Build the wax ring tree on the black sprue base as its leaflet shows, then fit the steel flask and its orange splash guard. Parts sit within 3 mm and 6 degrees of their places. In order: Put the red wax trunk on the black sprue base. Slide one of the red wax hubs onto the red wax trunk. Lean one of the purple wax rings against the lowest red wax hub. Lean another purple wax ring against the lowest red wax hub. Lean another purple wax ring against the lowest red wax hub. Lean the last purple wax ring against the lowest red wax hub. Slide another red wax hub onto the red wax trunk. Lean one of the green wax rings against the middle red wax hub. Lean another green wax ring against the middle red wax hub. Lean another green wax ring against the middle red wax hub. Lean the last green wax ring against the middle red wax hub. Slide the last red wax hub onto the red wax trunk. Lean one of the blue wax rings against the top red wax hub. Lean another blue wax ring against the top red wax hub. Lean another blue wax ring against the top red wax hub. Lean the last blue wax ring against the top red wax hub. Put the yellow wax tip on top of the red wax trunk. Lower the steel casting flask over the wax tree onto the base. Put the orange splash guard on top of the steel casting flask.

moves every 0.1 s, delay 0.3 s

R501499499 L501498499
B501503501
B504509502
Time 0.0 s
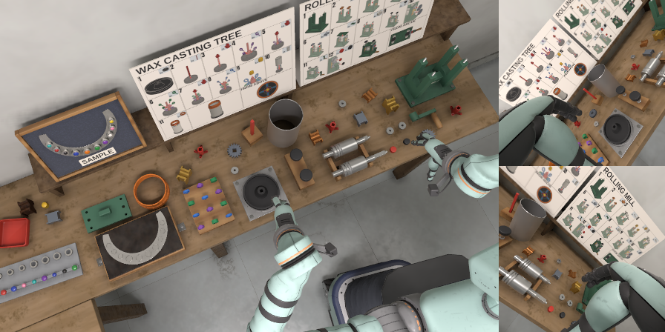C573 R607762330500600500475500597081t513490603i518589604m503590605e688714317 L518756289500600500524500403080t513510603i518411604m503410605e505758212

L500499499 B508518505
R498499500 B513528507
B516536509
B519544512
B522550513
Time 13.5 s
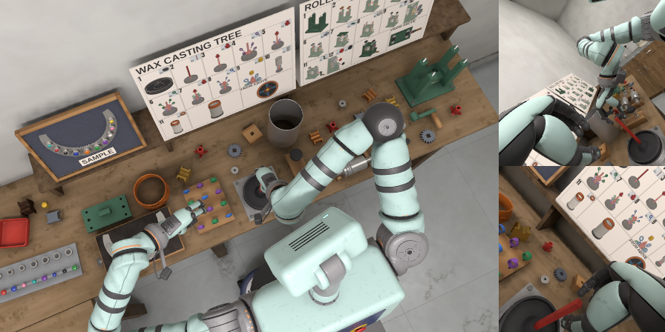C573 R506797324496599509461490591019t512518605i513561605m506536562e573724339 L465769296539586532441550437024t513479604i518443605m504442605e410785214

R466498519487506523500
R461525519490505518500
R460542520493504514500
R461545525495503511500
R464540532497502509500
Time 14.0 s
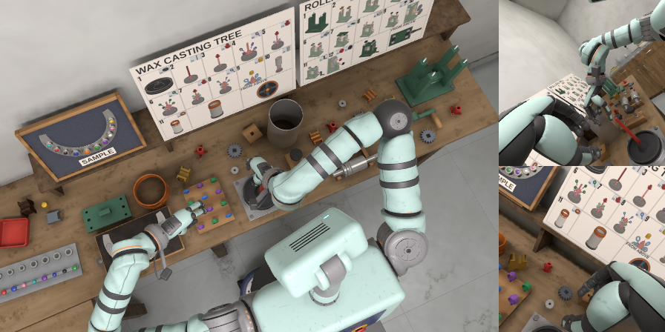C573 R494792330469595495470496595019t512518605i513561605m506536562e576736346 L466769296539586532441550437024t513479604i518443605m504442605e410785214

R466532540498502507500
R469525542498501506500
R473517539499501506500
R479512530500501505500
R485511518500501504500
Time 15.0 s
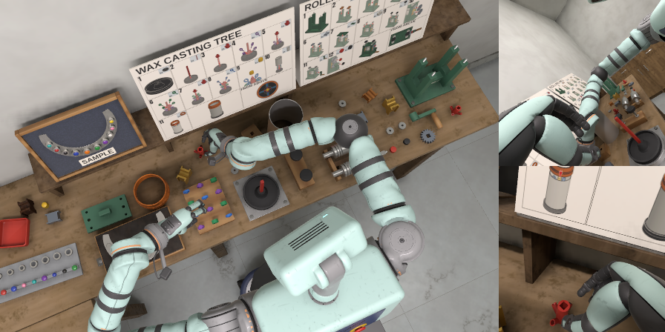C573 R463819359449585487477500597019t512518605i513561605m506536562e564766350 L465769296539586532441550437024t513479604i518443605m504442605e410785214

R499502499
R497505498500500501500
R496507497
R496508498
R496507498
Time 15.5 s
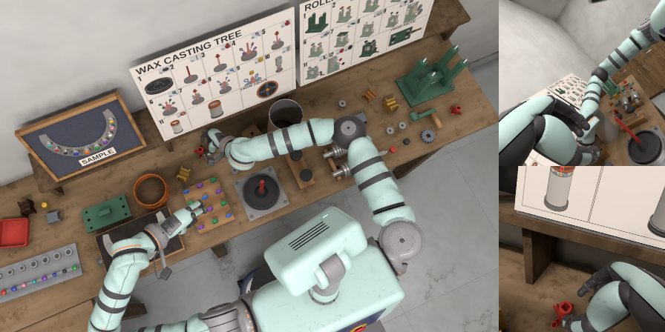C573 R462821358449585488477500597019t512518605i513561605m506536562e563768349 L465769296539586532441550437024t513479604i518443605m504442605e410785214

R497505498
hold
hold
hold
hold
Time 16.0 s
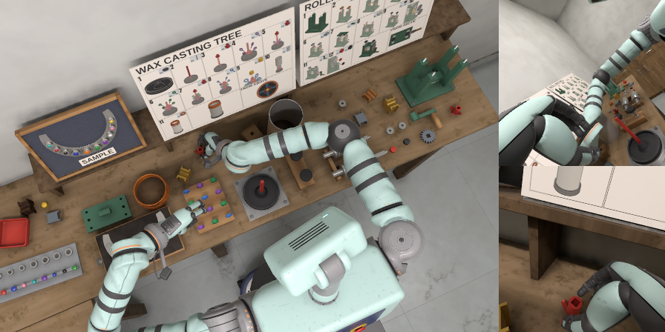C573 R460824358448585488477500597019t512518605i513561605m506536562e560770348 L465769296539586532441550437024t513479604i518443605m504442605e410785214

Rt500504500i500498500
Rt500506500i500496500
Rt500506500i500496500
Rt500505500i500496500
Rt500505500i500496500
Rt500505500i500496500
Rt500505500i500496500
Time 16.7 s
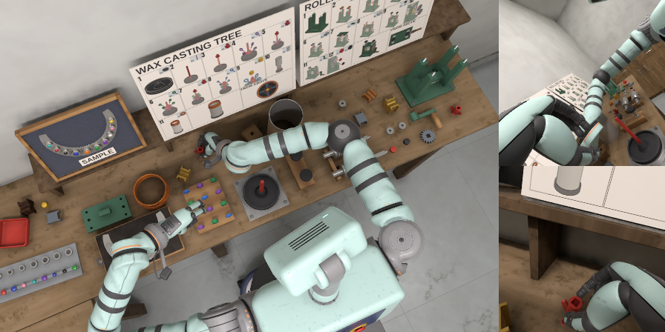C573 R460824358448585488477500597011t513523605i513558605m506536562e560770348 L465769296539586532441550437024t513479604i518443605m504442605e410785214

Rt500501500i500499500
Rt501505498i501496499m500500499
Ri501495499m500500497
R502498498t501507498i501493498
R504491493500501500500t500506499m500500497
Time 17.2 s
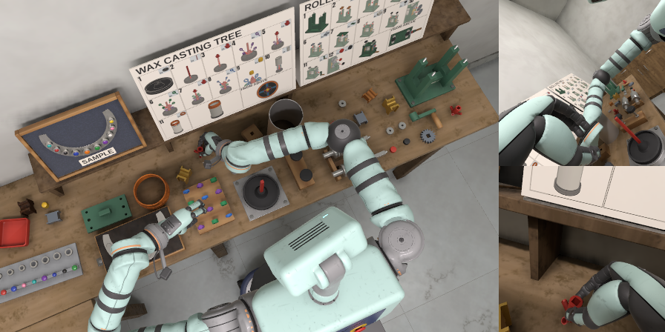C573 R460824358448585488477500597006t513527605i513555606m506536562e560770348 L465769296539586532441550437024t513479604i518443605m504442605e410785214

R507483487500503500500m500500497
R515473480500511500500
R522466474500519500500e492453492
R529461471500523500500i501495499m500501498e490437485
R535459471500523499500e494437481
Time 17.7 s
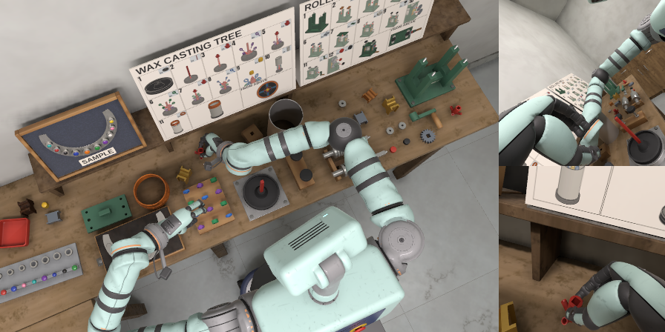C573 R462820354448585490481500598005t513528605i513554605m506536558e561764348 L465769296539586531441550437024t513479604i518443605m504442605e410785214

R539459472499522499500e500446481 Le500500502
R541459473499521499500
R542460474500521498500
R543463473500521498500
R542467474500523499500
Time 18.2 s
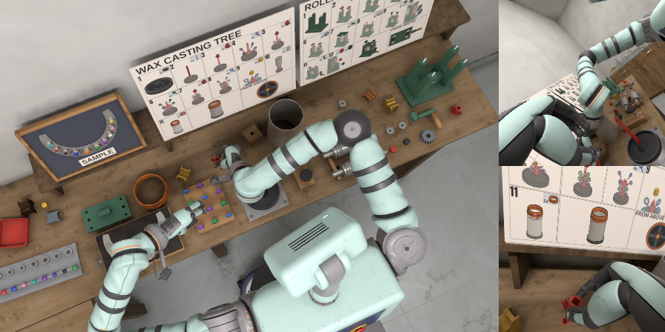C573 R479799340447584511521500598005t512528605i513554605m506537555e561733339 L465769295540586532441550437024t513479604i518443605m504442605e410785214

R540474475500525499500
R534486479499527499500
R527499483499527499500
R515509490499520498500
R506513497500510499500
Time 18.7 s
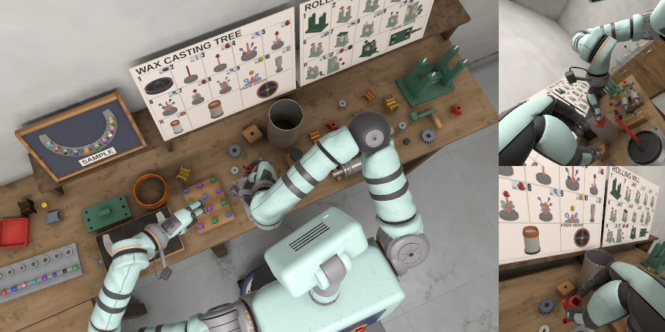C573 R502782327456584532560500580005t512528605i513554605m506537555e562717329 L465769295539586532441550437024t513479604i518443605m504442605e411785214

R502509499500504499500
R502502499
Rt502506498
hold
R501499499500501500500
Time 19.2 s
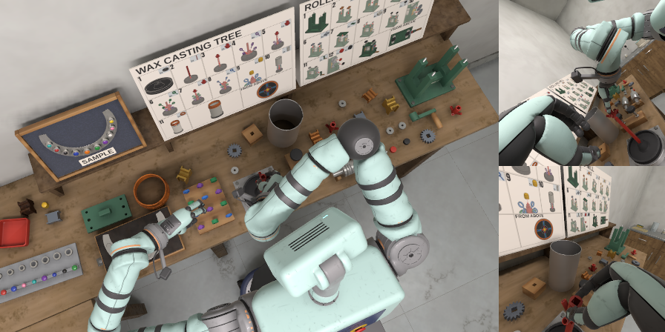C573 R507786324466585541577500563005t512528605i513554605m506537555e557719327 L465769296539586531441550437024t513479604i518443605m504442605e410785214

R501500499499505501500
R500501498499509502500
R500503498499507502500
R501505499
R502509500e496511506
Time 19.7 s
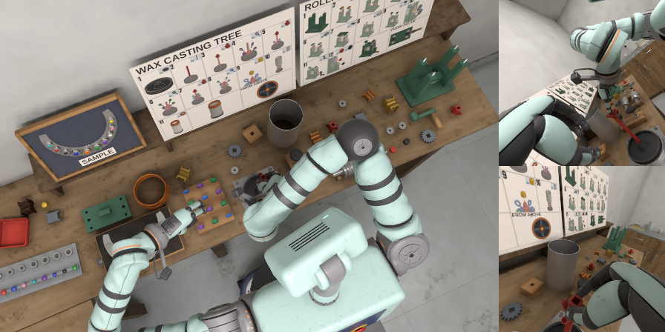C573 R507787324468585542581501559005t514528605i513554605m506537555e555720327 L465769296539586532441550437024t513479604i518443605m504442605e411785214

R502513500
R501518499
R501523499
R501526499500499501500
R502527499
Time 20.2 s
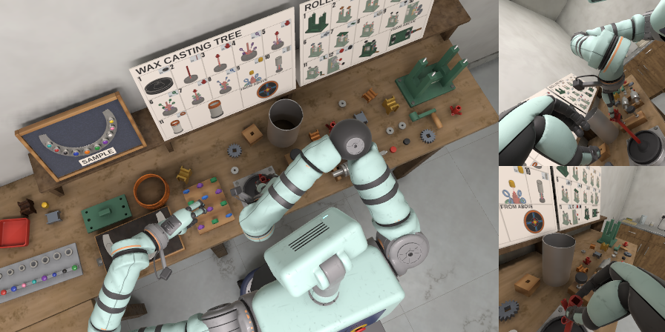C573 R507794324469585543583502556005t514528605i513554605m506537555e552726329 L465769296539586531441550437024t513479604i518443605m504442605e410785214

R502526500
R501524500
R501520499
R501516499
R501513500
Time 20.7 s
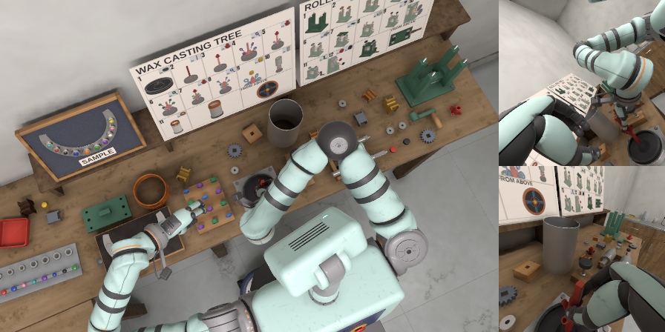C573 R507807324468584543583503556005t514528605i513554605m506537555e547736332 L465769296539586532441550437024t513479604i518443605m504442605e410785214

R502509499
R502504499e499509503
hold
hold
hold
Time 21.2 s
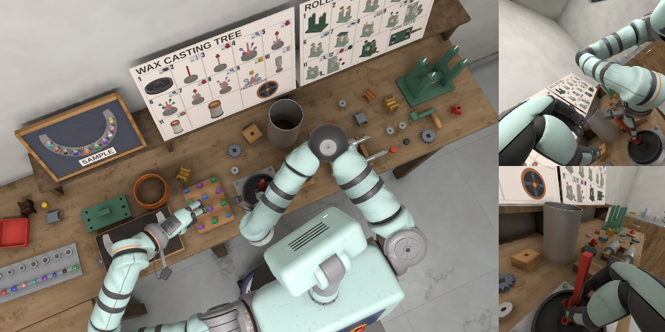C573 R507816323468584543583503556005t514528605i513554605m506537555e545742333 L465769296539586532441550437024t513479604i518443605m504442605e410785214

Lt500501500i500498500
Lt500508502i499491502m500507495
Lt500519501i497480501m501518481
Lt500525500i496474499m501519468
Lt500524497i496479496m501510468
Lm501502479
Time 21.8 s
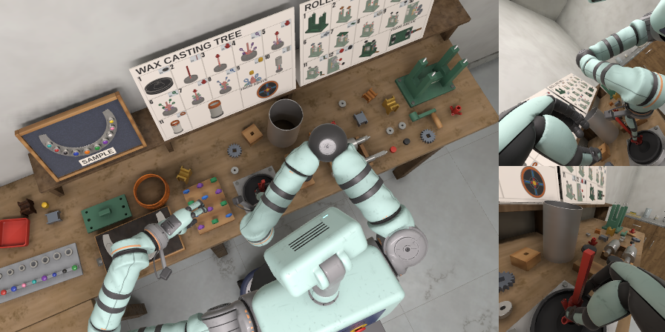C573 R507816324468584543583503556005t514528605i513554605m506537555e545742333 L465769296539586532441550437032t512487606i517432607m504452598e410785214

Lm501502491
Lm500502495
Lm500501497
hold
hold
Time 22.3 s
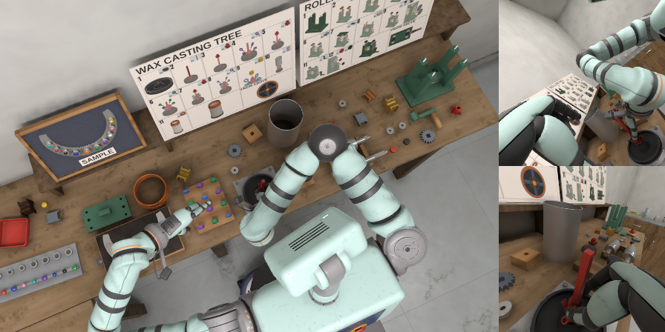C573 R507816324468584543583503556005t514528605i513554605m506537555e545742333 L465769296539586532441550437059t512510603i513415605m505464564e410785214

hold
Rt500505499
hold
hold
hold
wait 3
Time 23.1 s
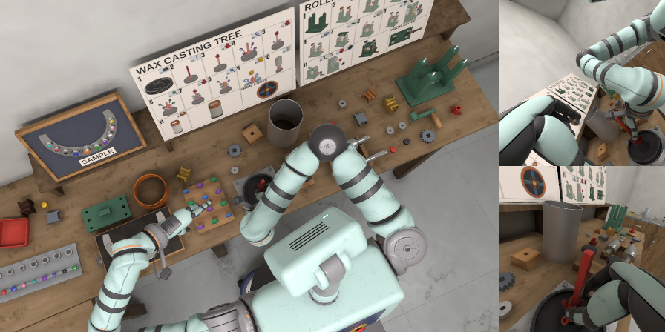C573 R507816324468584543583503556005t513528605i513554605m506537555e545742333 L465769296539586532441550437059t512511603i513414605m505463563e410785214

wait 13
Rt500504499i500496499 Lt500491501i500504500
Rt500501500i500499500 Lt500485502i500510501
Rt500499500i500501500 Lt500484501i500511500
Rt500498500i500502500 Lt500487500
Rt500498500i500502500 Lt500489500
Rt500497500i500503500 Lt500488500i500505499
Rt500492500i500506500m500500502 Li500511500
Ri500504500m500499504 Lt500498500i500512500
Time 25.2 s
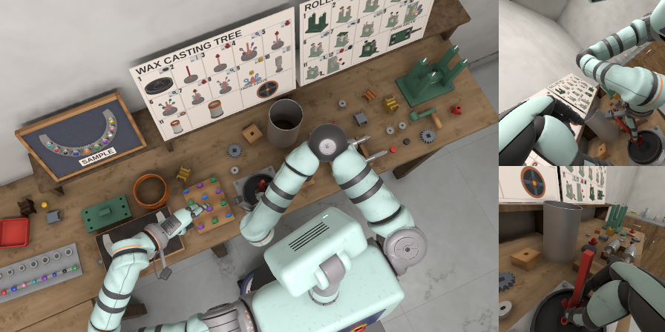C573 R507816324468584543583503556008t513526605i513556605m506537555e545742333 L465769296539586532441550437034t513492605i513427606m505463563e410785214

Ri500501500m500500505 Lt500498500i500505500
Rm499500504 Lt500499500i500502500
Lt501490498i501509498m500500498
Rm500500502 Lt500498500i500502500m500500499
R502496498 L501502499500501501500t500501500m500500501
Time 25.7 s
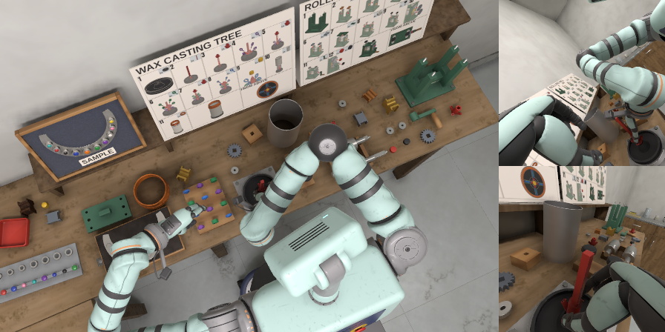C573 R507816324468584543583503556018t513518605i513561606m506537560e545742333 L465769296539586532441550437020t513484605i513438606m505463563e410785214

R505488494500501499500 L499513499498504503500m500500501
R507483491499507498500 L497526499497507505500
R505485491496518495500 L493540499496510507500
R504488491493527492500 L491551500495512509500
R505488490492530491500 L490557500495513511500
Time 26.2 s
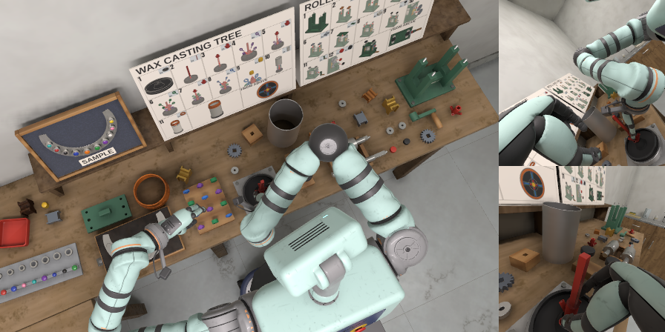C573 R508813322470585543584502555018t513518605i513560605m505537562e545739332 L465774295538588528437547439017t513481604i513440606m505464562e411787214

R507487489491530492500t500501500 L492557500495513512500
R510485488491531494500e502501502 L497550500496512511500
R512484489490531495500e505498504 L501540500497510510500
R512483492489530496500e512500510 L503529500498507508500
R512482497489530497500e516502514 L503519501499504505500
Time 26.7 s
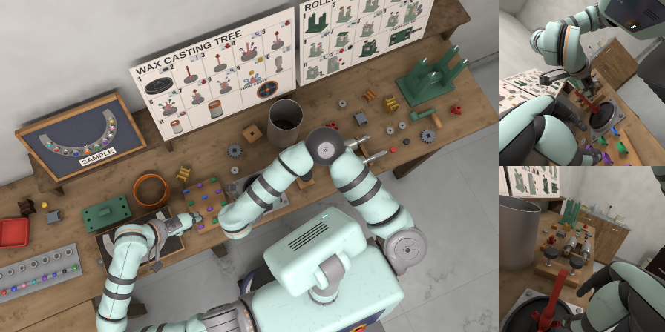C573 R512806316504593537600493506018t513518605i513560605m506537562e543740331 L459804295527595513417530453018t513482604i513440606m505464562e413797216

R512482503488531498500e523505519 L502508501500502502500
R512482509488531500500e529509523
R512482517488530501500 L502498499
R510481524489530502500
R509481531489531503500
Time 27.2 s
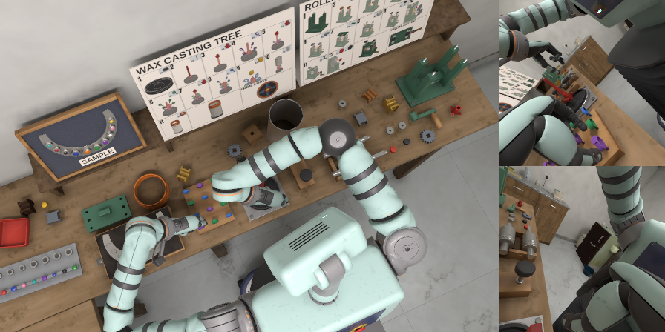C573 R518797314523597508586483453017t513519605i513560605m506537562e555741340 L460816296519598508410521461018t513482604i513440606m505464562e414800218

R509482537489530504500
R509482542490530505500
R508482544491530506500
R508482544492530508500
R508483543493530509500
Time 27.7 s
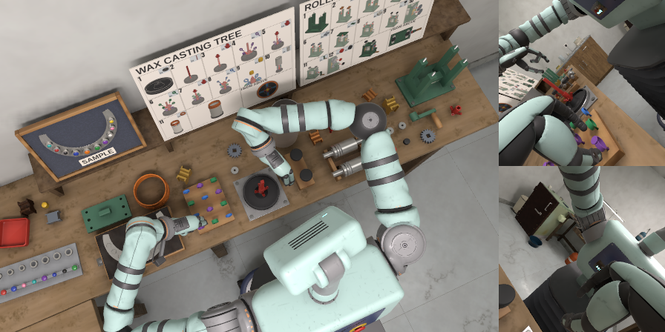C573 R522787330512596475549472417017t513519605i513560605m506537562e576747350 L460816296519598508410521461018t513482604i513440606m505464562e414800218

R508483538494530510500
R509484532495529510500
R509485524496527509500e532514501
R508488515497521508500
R505493506498511505500
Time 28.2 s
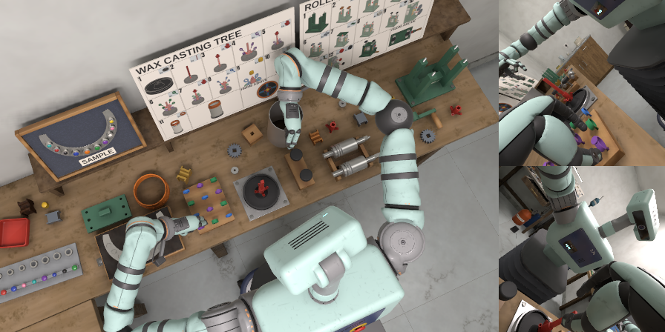C573 R525778353478591464501463407017t513519605i513560605m506537562e594752353 L460816296519598508410521461018t513482604i513440606m505464562e414800218

hold
R499498499500501500500
hold
hold
R502499498
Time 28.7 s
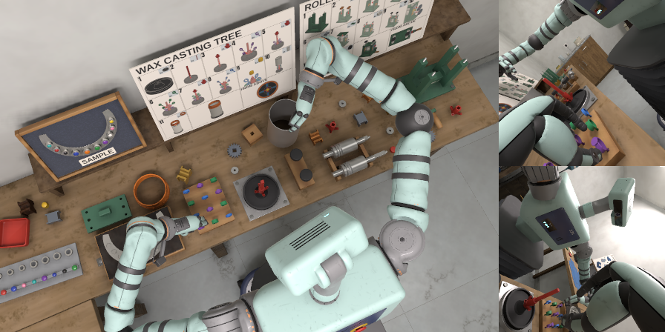C573 R526774359462587468482459411017t513519605i513560605m506537562e602756353 L460816296519598508410521461018t513482604i513440606m505464562e414800218

hold
L501502500
L502506501500499500500
L503509501500498500500
L503510500
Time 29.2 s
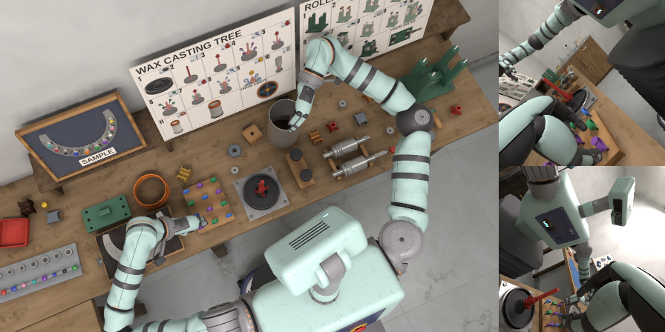C573 R526774359462587468481459411017t513519605i513560605m506537562e602756353 L460816296519598508410521461018t513482604i513440606m505464562e414800218

L503509500
L502507500
L501503499
L501500499
hold
